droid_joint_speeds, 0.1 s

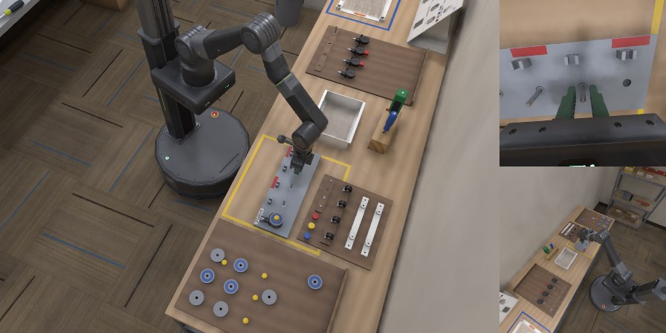R joints 2 60 64 0 56 -18, 675 -90 827, 0 0 -100, -27 96 0, 22. Torso joints 455. Base. Camera 1027 -820 2189, -32 39 -86, 77 64 0

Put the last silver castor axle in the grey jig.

[-0.02, -0.12, -0.01, 0.00, 0.13, 0.02, 0.80, 0.000, 0.000, 0.000, 0.00]
